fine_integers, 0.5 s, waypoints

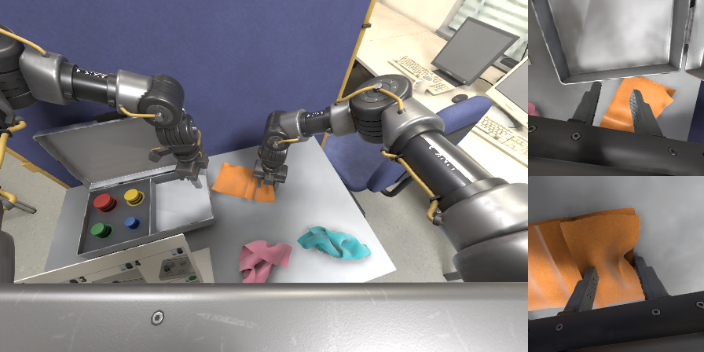R 515 -15 15, 1 8 -100, -18 -98 -8, 51. L 472 205 131, 0 1 -100, 100 -5 0, 40. Base. Head 0 56. Camera 120 0 670, 56 0 -83, 0 -100 0
51506,-1544,1488,-30458,2695,-41,5068,47247,20508,13144,-22769,-21624,-106,3999,0,0,0,-20,9806

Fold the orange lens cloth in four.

51664,-728,1257,-30429,2765,-45,5034,47315,20511,13160,-22770,-21624,-94,3999,11,1,3,-21,9806
